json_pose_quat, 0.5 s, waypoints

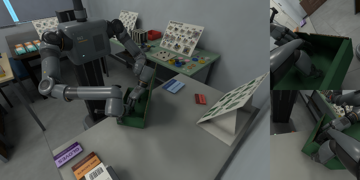R 558 -101 843, 1 -1 -100, -58 81 -1, 17, tips 16 32 121, 25 64 123, 6 68 122, -15 69 121. L 491 42 818, 1 0 -100, -10 99 0, 63, tips 17 -7 123, 27 -86 125, 6 -87 124, -16 -89 121. Base. Camera 1012 -360 1458, -62 48 -62, 64 77 -4
{"right": {"position": [0.558, -0.101, 0.843], "rotation": [0.004, -0.307, 0.952, -0.005], "gripper": 0.017, "thumb": [0.016, 0.032, 0.121], "index": [0.025, 0.064, 0.123], "middle": [0.006, 0.068, 0.122], "ring": [-0.015, 0.069, 0.121]}, "left": {"position": [0.491, 0.042, 0.818], "rotation": [0.003, -0.051, 0.999, -0.001], "gripper": 0.063, "thumb": [0.017, -0.007, 0.123], "index": [0.027, -0.086, 0.125], "middle": [0.006, -0.087, 0.124], "ring": [-0.016, -0.089, 0.121]}, "base": [0.000, 0.000, 0.000]}

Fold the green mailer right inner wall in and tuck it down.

{"right": {"position": [0.562, -0.101, 0.836], "rotation": [0.002, -0.309, 0.951, -0.002], "gripper": 0.000, "thumb": [0.020, 0.060, 0.110], "index": [0.024, 0.048, 0.118], "middle": [0.006, 0.058, 0.121], "ring": [-0.014, 0.063, 0.120]}, "left": {"position": [0.490, 0.046, 0.807], "rotation": [0.001, -0.053, 0.999, 0.006], "gripper": 0.066, "thumb": [0.017, -0.005, 0.123], "index": [0.027, -0.088, 0.125], "middle": [0.006, -0.089, 0.125]}}
